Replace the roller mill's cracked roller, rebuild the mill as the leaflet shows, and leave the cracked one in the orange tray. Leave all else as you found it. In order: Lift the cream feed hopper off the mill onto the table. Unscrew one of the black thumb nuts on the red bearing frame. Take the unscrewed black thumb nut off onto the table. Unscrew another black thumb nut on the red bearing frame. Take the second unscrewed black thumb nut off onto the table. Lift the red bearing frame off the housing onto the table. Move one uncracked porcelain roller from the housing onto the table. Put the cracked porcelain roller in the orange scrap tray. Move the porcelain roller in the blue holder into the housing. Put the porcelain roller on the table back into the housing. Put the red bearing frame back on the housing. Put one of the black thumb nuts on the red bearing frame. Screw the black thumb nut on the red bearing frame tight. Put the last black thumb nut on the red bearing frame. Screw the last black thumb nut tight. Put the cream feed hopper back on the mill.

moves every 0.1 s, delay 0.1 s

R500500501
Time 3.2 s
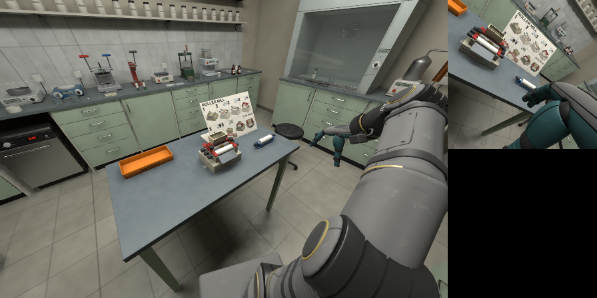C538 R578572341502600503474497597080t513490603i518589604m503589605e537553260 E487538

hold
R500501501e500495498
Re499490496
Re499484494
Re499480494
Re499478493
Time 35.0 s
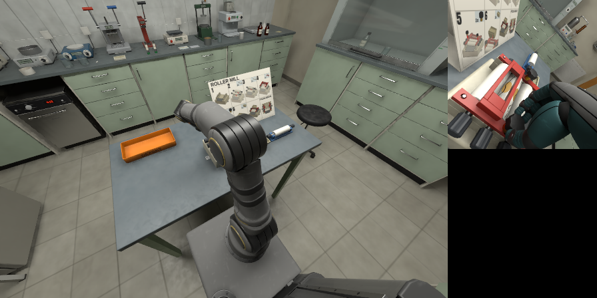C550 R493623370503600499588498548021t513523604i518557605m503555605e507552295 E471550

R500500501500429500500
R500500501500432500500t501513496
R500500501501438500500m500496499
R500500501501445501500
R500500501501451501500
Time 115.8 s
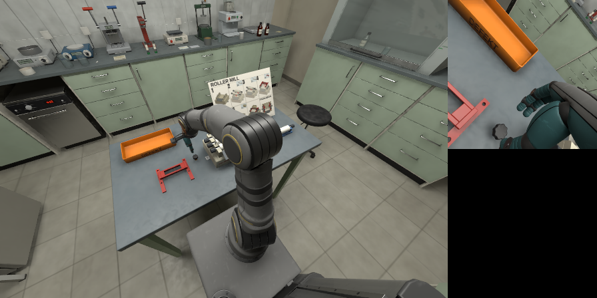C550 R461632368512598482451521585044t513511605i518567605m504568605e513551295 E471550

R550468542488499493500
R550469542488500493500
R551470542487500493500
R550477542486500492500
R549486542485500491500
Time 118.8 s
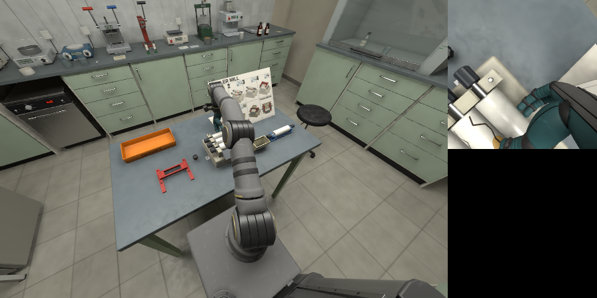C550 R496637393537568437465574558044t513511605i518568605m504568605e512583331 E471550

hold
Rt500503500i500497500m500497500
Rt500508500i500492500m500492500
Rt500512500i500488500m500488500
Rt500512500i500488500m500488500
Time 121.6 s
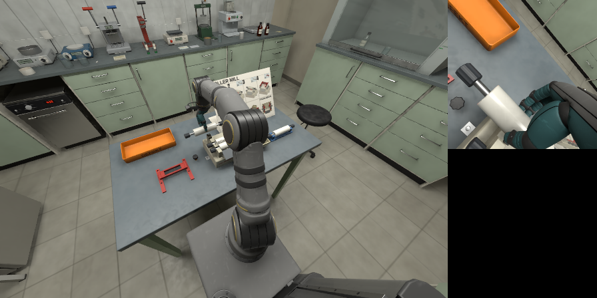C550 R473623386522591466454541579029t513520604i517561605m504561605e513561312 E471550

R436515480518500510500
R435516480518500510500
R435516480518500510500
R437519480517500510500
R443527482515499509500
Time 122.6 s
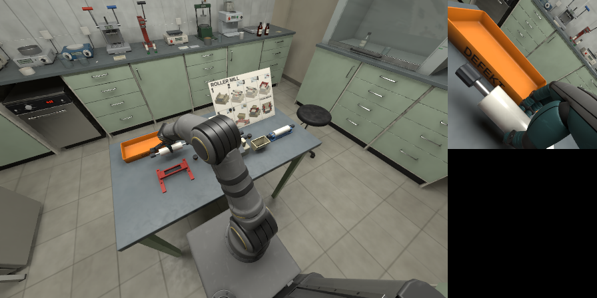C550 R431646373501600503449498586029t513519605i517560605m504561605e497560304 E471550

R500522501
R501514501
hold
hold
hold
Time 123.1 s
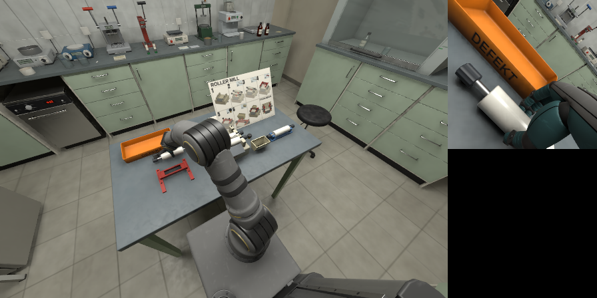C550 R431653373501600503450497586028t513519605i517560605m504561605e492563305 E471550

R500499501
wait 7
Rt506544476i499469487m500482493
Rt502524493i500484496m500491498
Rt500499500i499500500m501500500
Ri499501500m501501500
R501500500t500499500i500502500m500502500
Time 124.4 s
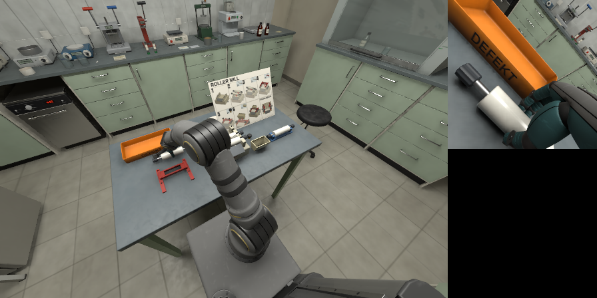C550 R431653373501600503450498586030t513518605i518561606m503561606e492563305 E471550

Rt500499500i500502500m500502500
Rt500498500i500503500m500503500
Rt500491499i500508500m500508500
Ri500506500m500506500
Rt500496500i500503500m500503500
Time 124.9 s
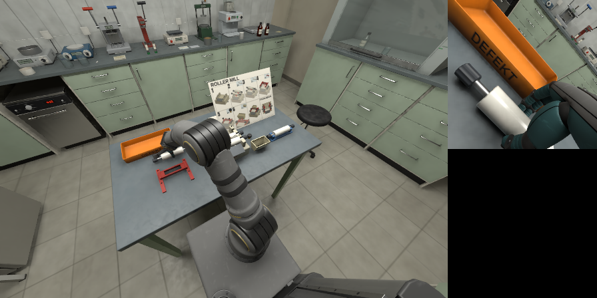C550 R431653373501600503450498586040t513514605i517566606m504566606e492563305 E471550

Rt500501500i500499499m500499499
R501494500
R503485500i500499500
R515475503497500499500
R531468508493500497500
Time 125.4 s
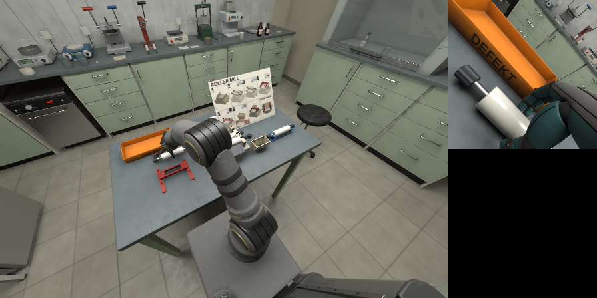C550 R431652373501600503449498586045t513510604i517568605m504568605e493563305 E471550

R545466512490500495500
R553466513488500494500
R556467513488500493500
R558467513487500493500
R559468513487500493500
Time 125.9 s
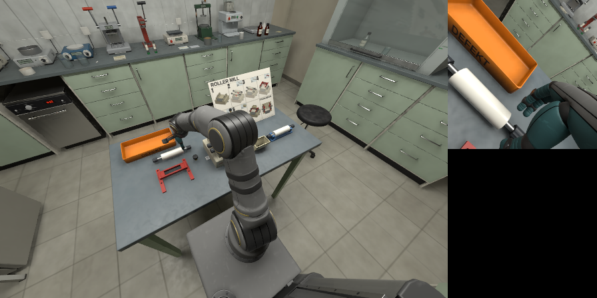C550 R447639377507599492450511586045t513510604i517568606m504568605e507558306 E471550

R560469512486500493500
R561469511487500493500
R560469510487500493500
R560468511487500493500
R559468512486500493500
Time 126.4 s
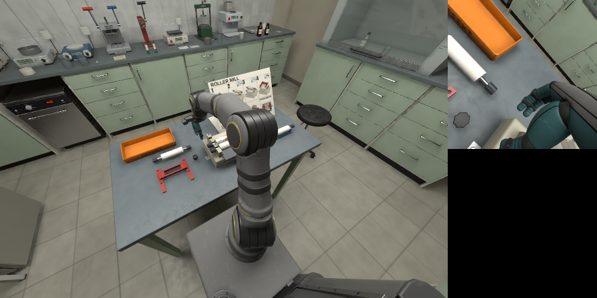C550 R471627382517595474452531582045t513510604i517568606m504568605e516556306 E471550

R558476513485500492500
R556488513483500491500
R546511511482500490500
R530534507483500490500
R515544504486500491500
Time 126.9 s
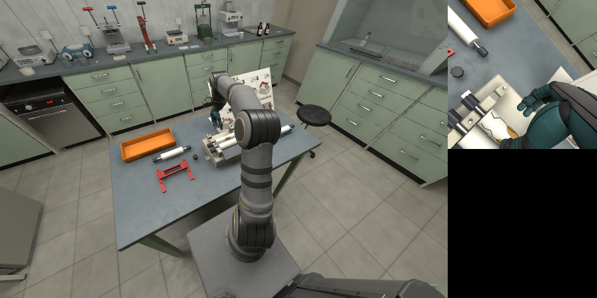C550 R494620387527585455457553573045t513510604i517568606m504568605e520561314 E471550

R506541502490500494500
R502528502494500496500
R500515501497500498500
R500506501
hold
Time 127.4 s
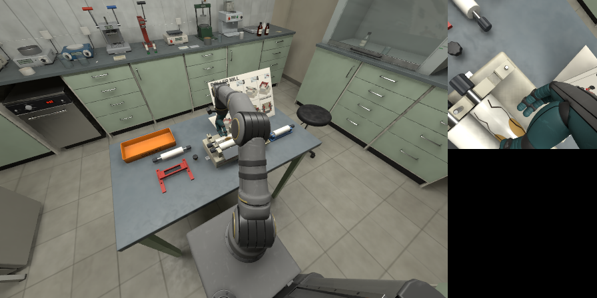C550 R498634388534575443462566565045t513510604i517568606m504568605e518569322 E471550

hold
hold
R501501499498500499500
R502503497496500498500
R503505495493500496500
R504506493492500496500
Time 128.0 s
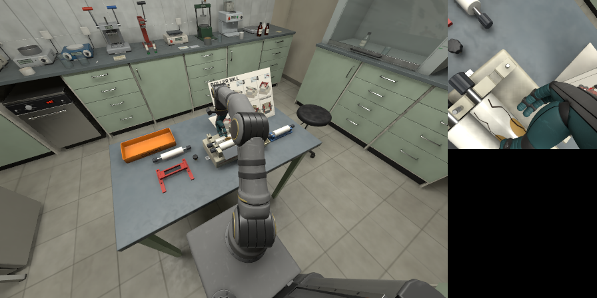C550 R499635387535573441463568563045t513510604i517568606m504568605e518570323 E471550

R505507493493500497500
R504506494
R503504496
hold
hold
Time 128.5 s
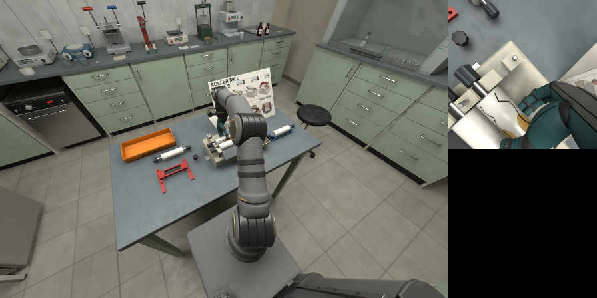C550 R500638385537567436465574558045t513510604i517568606m504568605e518572325 E471550

Rt500503500i500497500m500498500
Rt500508500i500492500m500492500
Rt500512500i500488500m500488500
Rt500511500i500487500m500489500
Rt500503500i500498499m499500500
Rt501518495i500488496m500496498
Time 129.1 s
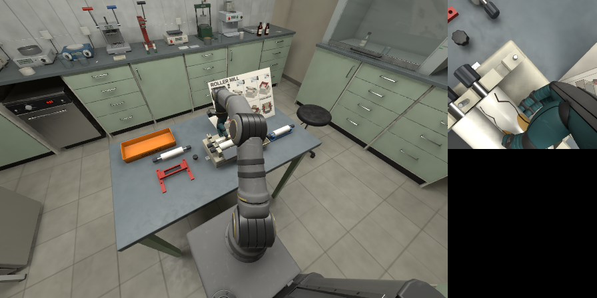C550 R500638385537567436465574558031t513516605i518561606m504561606e518572325 E471550

Rt504536485i499477490m500489495
Rt506546475i499468486m501483493
Rt506544476
Rt506545475i500467485m500482493
Rm500482493
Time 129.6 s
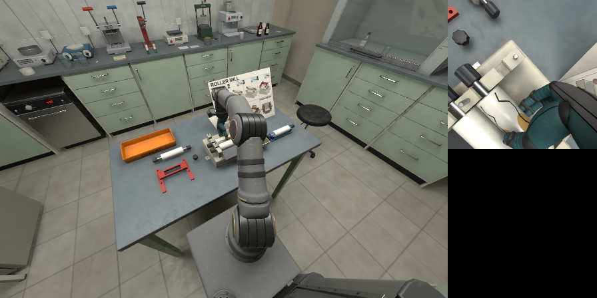C550 R500638385537567436465574558029t513519604i518560605m504561605e518572325 E471550

hold
hold
R500494501
R500487500
R500478500
R499471499501500500500
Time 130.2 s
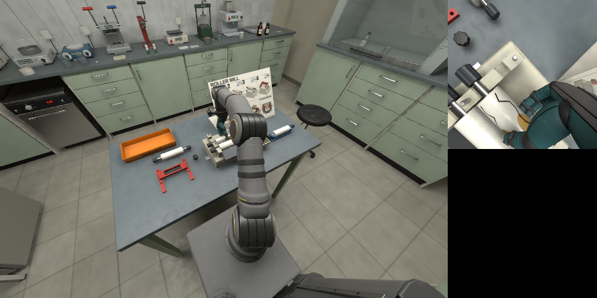C550 R500636384537567436465574558029t513519604i517560605m503561605e518572324 E471550

R499466499504500502500
R497464498508500504500
R488465497513500507500
R475468496516500509500
R458479494516500509500
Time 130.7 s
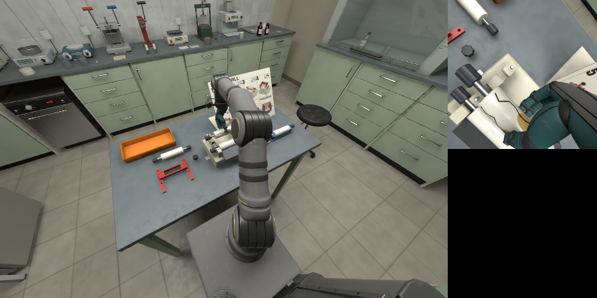C550 R498623384534575443462566565029t513519604i517560605m503561605e518566319 E471550

R445493493514500507500
R438505491512500506500e490492488
R435511491510500506500e488496492
R434512490510500506500
R433512490510500506500
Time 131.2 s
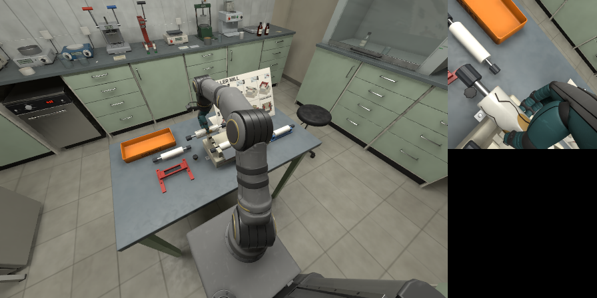C550 R475621381526587458456549575029t513519604i517560605m503561605e515560311 E471550

R434512491510500506500
R435512492510500506500
R436512493511500506500
R435513495511499507500
R434514499512499507500
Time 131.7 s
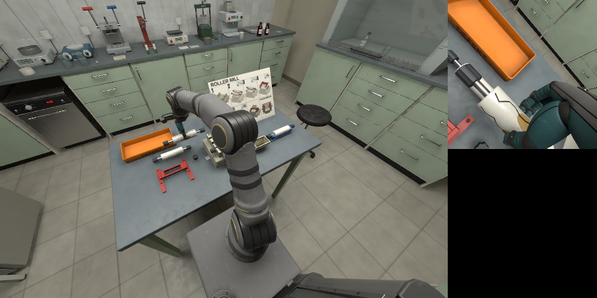C550 R448626378519594471453534581029t513519604i517560605m503561605e507561311 E471550

R435514504512500507500
R436514509513500507500
R437512512513500508500
R437512516514500508500
R438511519514500508500
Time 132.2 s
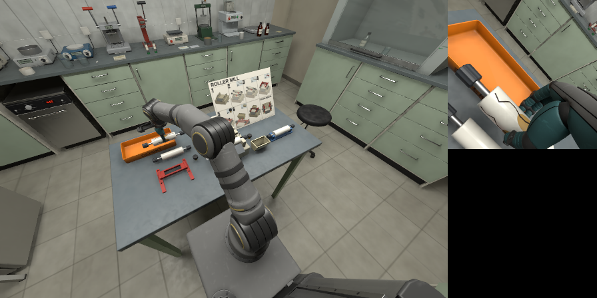C550 R422632380509599488450515585029t513519604i517560605m503561605e495568313 E471550

R441512520514500508500
R447512519513500507500
R460514514510500505500
R476515509507500504500
R489511505
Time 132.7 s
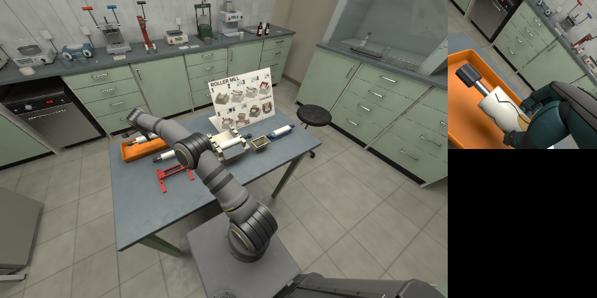C550 R400637387500600504449497586029t513519604i516560605m503560605e480584315 E471550

hold
hold
hold
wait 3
R502498500
hold
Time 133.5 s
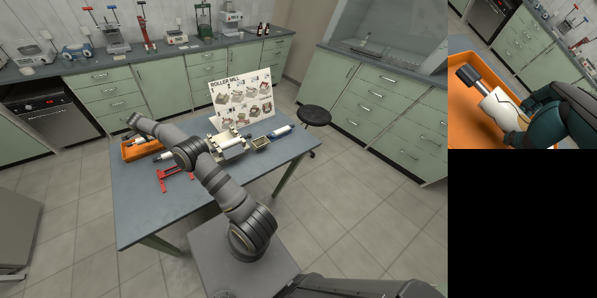C550 R398640388499600506449494586029t513519604i516560605m503560605e478587315 E471550

hold
R502498500
hold
hold
hold
R501506501500499499500
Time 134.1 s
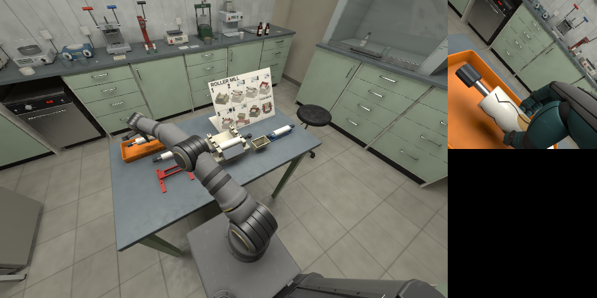C550 R398640388499600507449494586029t513519604i516560605m503560605e478587315 E471550

R500515502
R500523502
R500526502
R500522501
R500517500
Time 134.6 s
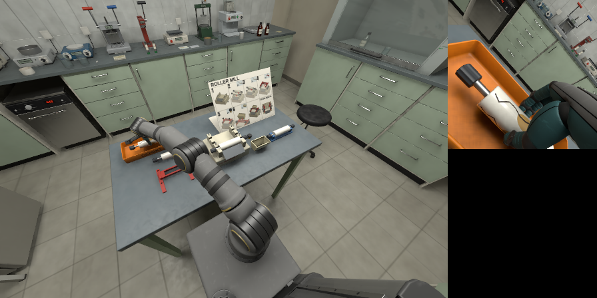C550 R398647388500600507449494586029t513519604i516560605m503560605e477590316 E471550

R500510500
R500506500
hold
hold
hold
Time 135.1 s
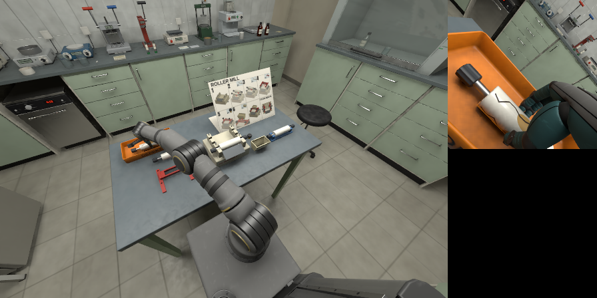C550 R398652388500600506449494586029t513519604i516560605m503560605e476593317 E471550

hold
R501499500t502526491i500482495m500491497
Rt500501500i500499500m500499500
Rt500499500i500501500m500501500
Rt500499500i500502500m500502500
Rt500499500i500502500m500502500
Rt500499500i500502500m500502500
Rt500491499i500508500m500508500
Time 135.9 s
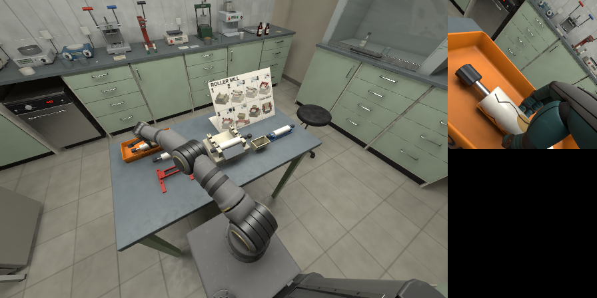C550 R398652388500600507449494586035t512516605i516563605m503563605e476593317 E471550

Rt500493499i501508500
Rt500495500i501504500m500504500
Rt501500500i501499500m500499500
R501493501
R502481501t500501500m500499500
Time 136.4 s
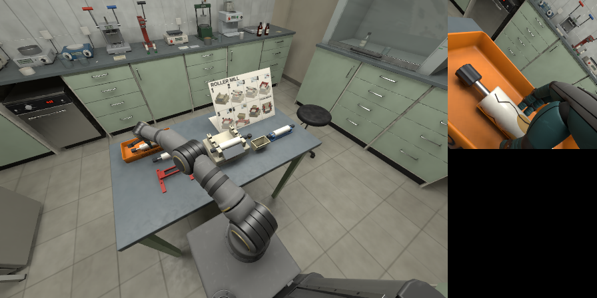C550 R398652388500600507449494586047t513509604i517569605m503569605e476593317 E471550

R506465500t500501500
R514449498
R528447494
R545457491e539441489
R559472487501500500500e547439483
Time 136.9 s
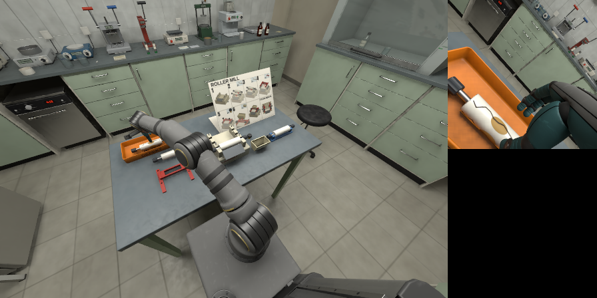C550 R403636387499600507449494586045t513510604i518568606m503568605e480583315 E471550

R568483485
R572488484501500501500
R575490484
R576491485
R575491487
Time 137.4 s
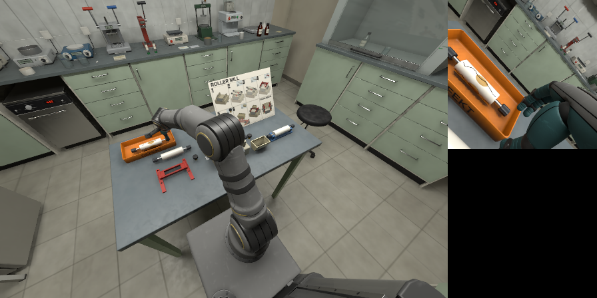C550 R430629382498600509449491585045t513510604i518568606m503568605e499561306 E471550

R575492490500501500500
R575492493
R575493497t500499500i500501500m500501500
R574493502501500500500
R574494506
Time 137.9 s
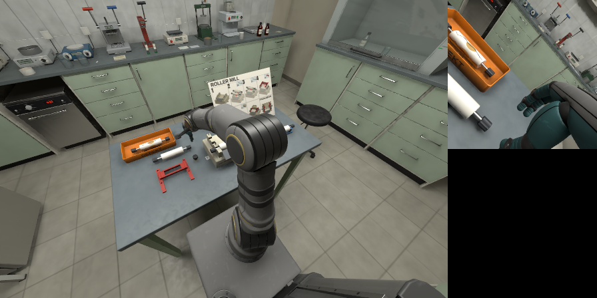C550 R461625378497600509449490586046t513510604i518568606m503569605e515551293 E471550

R574494508
R574493511
R572491514501500500500
R571490518501500501500
R570491521
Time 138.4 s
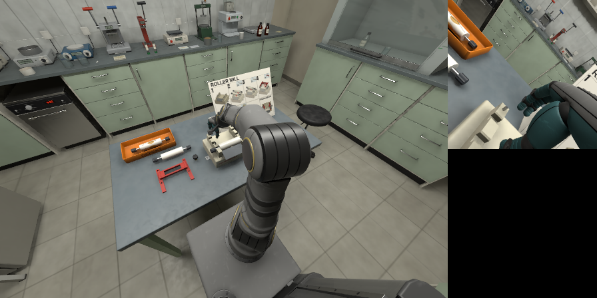C550 R491623382497599511449489586046t513510604i518569605m503569605e521549286 E471550

R570492522501500501500
R571493522
R571492522501500500500
R572492523501500500500
R573493524501500500500
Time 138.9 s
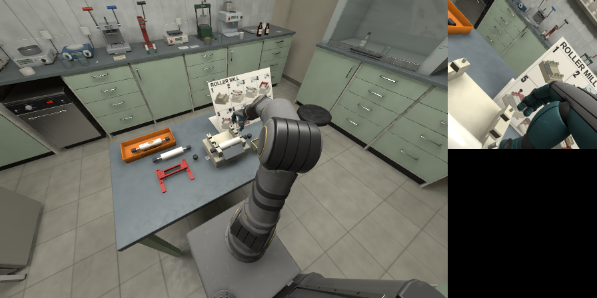C550 R519619391496599512449488585046t513510604i518569605m503569605e528550291 E471550

R573493524501500500500
R572492523e535519522
R570491522502501500500e535521522
R570491522502501501500
R571491522
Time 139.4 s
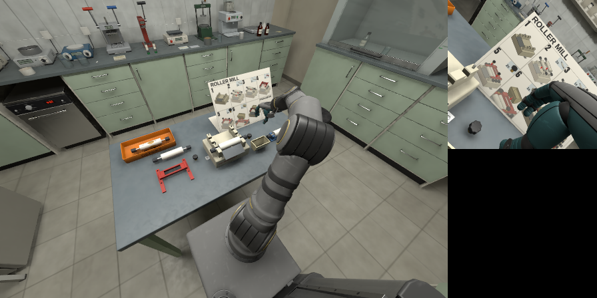C550 R549616401495599513450486585046t513510604i518569605m503569605e541557301 E471550

R572493523
R572497523501500500500
R566510521
R555528517
R540546512501501500500
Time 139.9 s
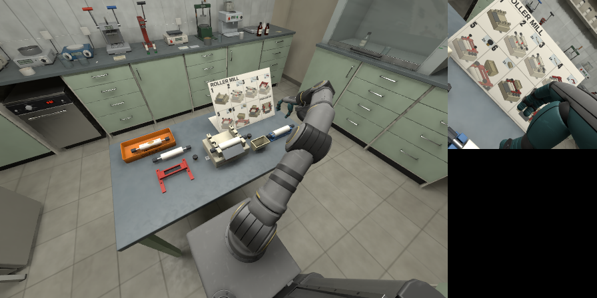C550 R577615409494599514450485585047t513510604i518569605m503569605e555574314 E471550

R523559507
R511560504
R504551501
R501535501
R500519500
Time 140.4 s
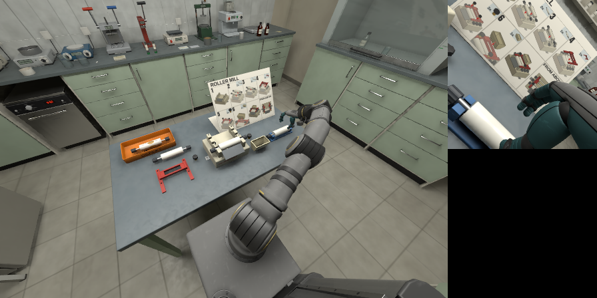C550 R586637412493599515450484585047t513510604i518569605m503569605e562590319 E471550

hold
hold
hold
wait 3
R498500500
hold
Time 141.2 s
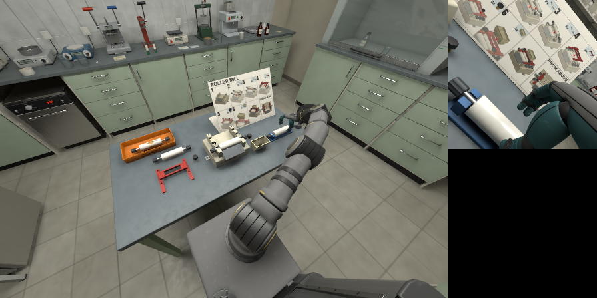C550 R586640412494599515450484585047t513510604i518569605m503569605e562591319 E471550

hold
hold
R498508502
R497516503
R496523504
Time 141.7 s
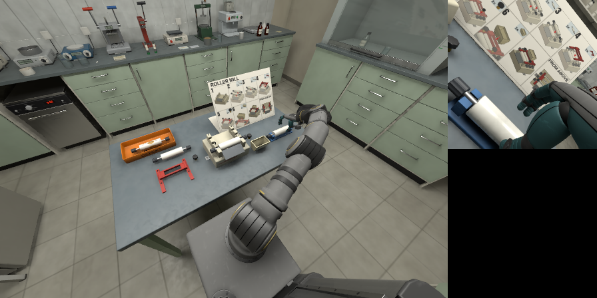C550 R585641412494599515450484585047t513510604i518569605m503569605e562591319 E471550

R496523504
R497519503
R498512502
R499507501
R499503501
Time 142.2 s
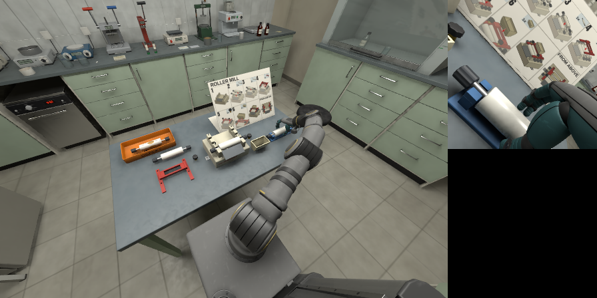C550 R584649413494599515450484585047t513510604i518569605m503569605e563594320 E471550

hold
Rt500503500i500497500m500497500
Rt500509500i500492500m500492500
Rt500512500i500488500m500488500
Rt500511500i500488500m500488500
Rt500499500i500491500m500491500
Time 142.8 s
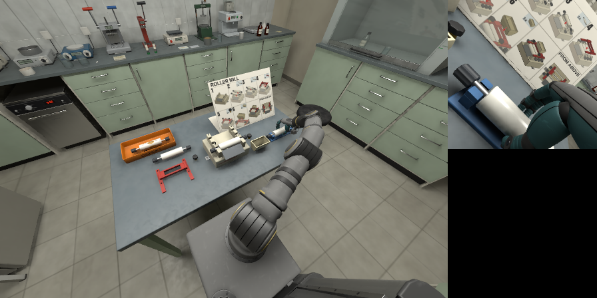C550 R584650413494599515450484585034t513516604i518562606m503562605e563595321 E471550

Rt501517496i500489497m500496498
Rt504536486i499479491m501491495
Rt506549474i499472486m501487493
Rt506547476
Rt506546475i499468486m500483494
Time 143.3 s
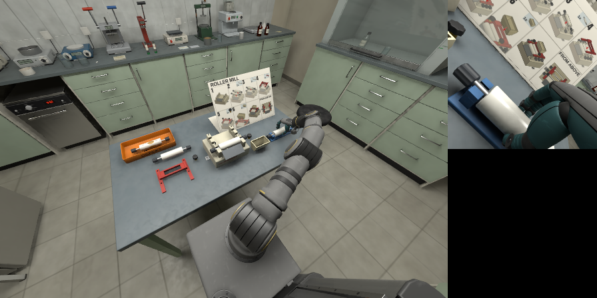C550 R584650413494599515450484585029t513517604i517559605m504559605e563595321 E471550

Ri499468485m500483493
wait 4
R499498500
hold
hold
R500491500
R500484500
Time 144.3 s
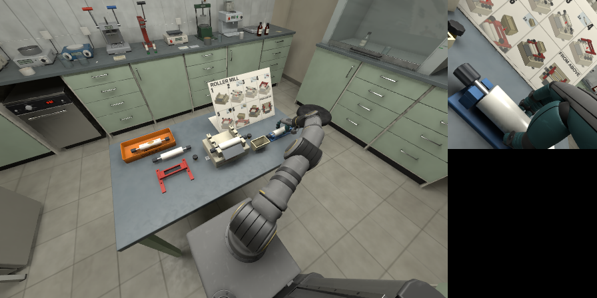C550 R584650413494599515450484585028t513518604i518559605m503560605e563595320 E471550

R500476500
R499469500
R497464500
R494460499500500499500
R482457494496500497500
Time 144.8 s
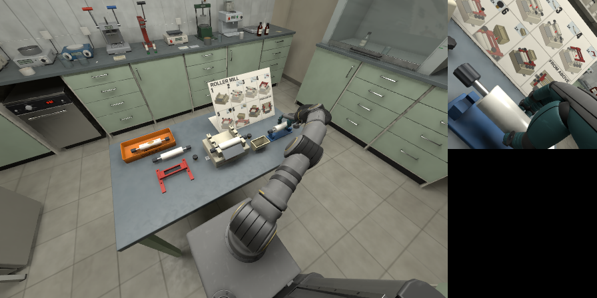C550 R584639413494599515450484585028t513518604i518559605m503560605e562592320 E471550

R468457488493500495500
R453464484489500494500
R443475481486500493500
R438483479485500492500
R436487477484500491500
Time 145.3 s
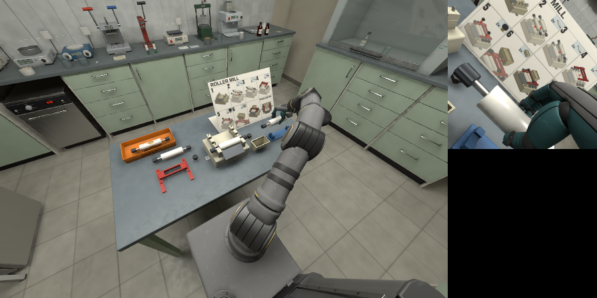C550 R568626408501600503450498586028t513518604i518559605m503560605e553575316 E471550

R436487477484500491500
R436487478484500491500
R435486478484500492500
R434486478484500492500
R433486478484500492500
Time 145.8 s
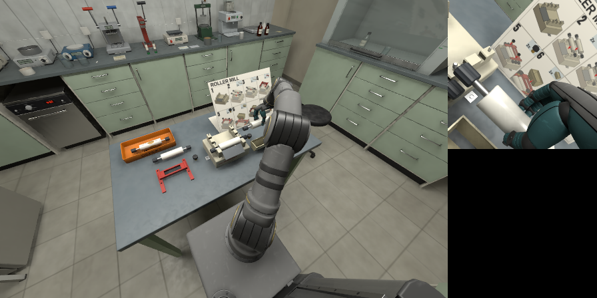C550 R542622399514597481451524584028t513518604i518559605m503560605e537562311 E471550

R434487479484500491500
R434488478484500491500
R434489477484500491500
R435490477483500491500
R439493479483500491500
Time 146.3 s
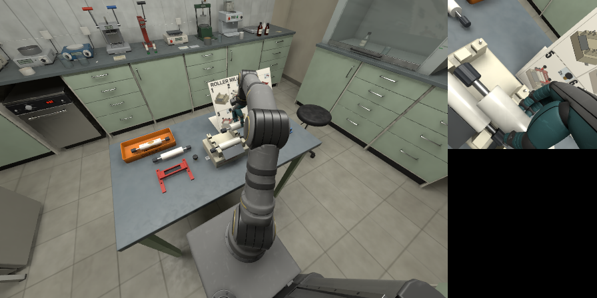C550 R515618390525588460456548576028t513518604i518559605m503560605e524559310 E471550

R452507485482500490500
R468521491482500490500
R484530496484500491500
R494530499487500493500
R499523500
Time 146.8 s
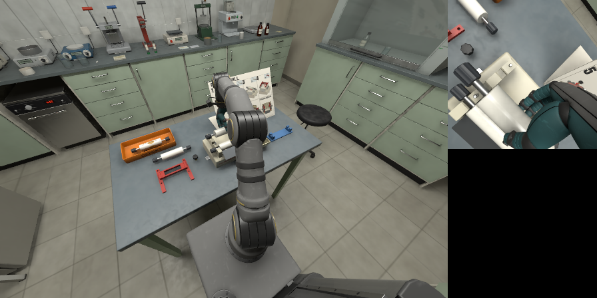C550 R500624384536572440464570562028t513518604i518559605m503560605e516566318 E471550

R500516500
hold
hold
hold
hold
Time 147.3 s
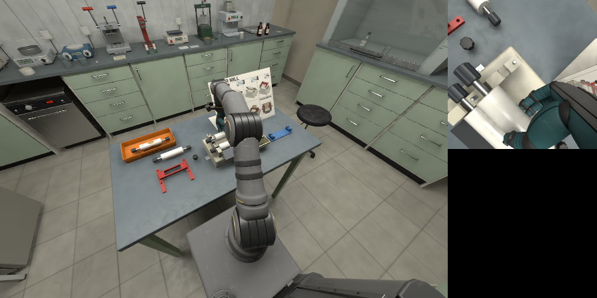C550 R500630384538568437465574558028t513519604i518559605m503560605e514570322 E471550

hold
hold
R501500500
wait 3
R501499500
R502500500500501499500
hold
hold
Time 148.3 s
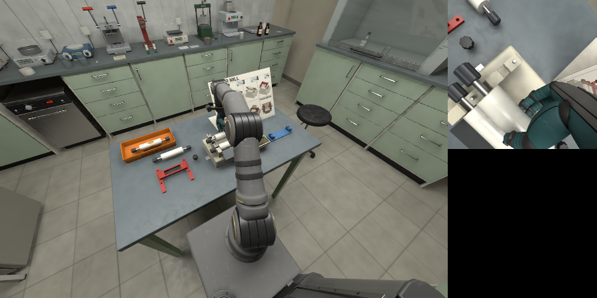C550 R500630384538568437466574558028t513519604i518559605m503560605e514570322 E471550

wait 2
R501500500
R501501500500499500500
R501503501
R500505501
R500506501
